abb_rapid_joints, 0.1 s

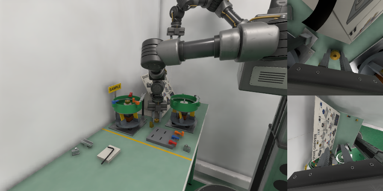R joints 138 16 -123 90 -73 46 37, 532 -181 442, 0 0 -100, -87 -50 0, 36. L joints 84 12 -115 88 -63 -5 108, 507 116 17, 0 0 -100, -85 -53 0, 29. Torso joints 829. Base. Camera 179 844 442, 47 -82 -32, -86 -51 1
T_ROB_R: MoveAbsJ [138.1,15.7,-123.3,90.1,-73.5,45.8,37.3], vmax, fine, tool0;
T_ROB_R: g_MoveTo 35.9;
T_ROB_L: MoveAbsJ [83.8,12.4,-115.4,88.1,-63.0,-5.2,108.1], vmax, fine, tool0;
T_ROB_L: g_MoveTo 29.2;
Set_torso [828.6];
Set_base [0.0,0.0,0.0];

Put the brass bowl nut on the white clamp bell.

T_ROB_R: MoveAbsJ [138.2,15.8,-123.2,90.3,-73.5,45.7,37.4], vmax, fine, tool0;
T_ROB_L: MoveAbsJ [87.4,14.3,-113.2,93.5,-66.2,-4.0,111.2], vmax, fine, tool0;
T_ROB_L: g_MoveTo 0.0;
Set_base [0.1,0.0,0.0];
